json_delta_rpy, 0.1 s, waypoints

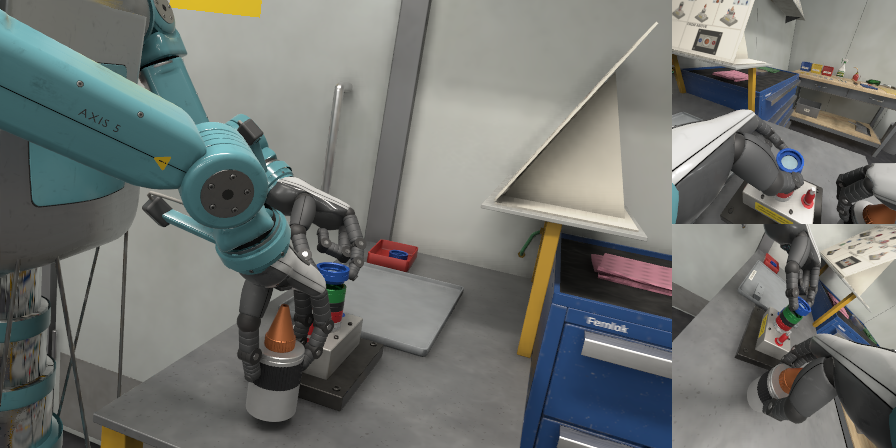R 505 -188 68, 0 0 -100, 50 87 0, 44, tips 15 16 124, 24 74 125, 6 74 125. L 519 -55 131, 42 -64 -64, -84 -55 0, 22, tips 15 -21 124, 15 -70 125, 7 -45 62. Base. Camera 662 -709 347, -21 95 -23, 96 25 14

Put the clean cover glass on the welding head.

{"right": {"position": {"x": -0.1, "y": 0.1, "z": 0.9}, "rotation": {"roll": 0.4, "pitch": 0.0, "yaw": 0.7}, "grip": 0.31, "thumb": {"thumb_x": 3.0, "thumb_y": 36.3, "thumb_z": -10.9}, "index": {"index_x": -2.9, "index_y": -20.8, "index_z": -5.8}, "middle": {"middle_x": -0.6, "middle_y": -19.5, "middle_z": -6.9}}, "left": {"position": {"x": -1.1, "y": -0.2, "z": -5.0}, "rotation": {"roll": -0.2, "pitch": -0.2, "yaw": 0.3}, "grip": 0.07, "thumb": {"thumb_x": 0.9, "thumb_y": -14.0, "thumb_z": -2.4}, "index": {"index_x": 1.7, "index_y": 12.7, "index_z": -3.0}, "middle": {"middle_x": 0.0, "middle_y": 0.0, "middle_z": -0.1}}, "base": {"forward": 0.1, "left": 0.2, "turn_left": 0.0}}
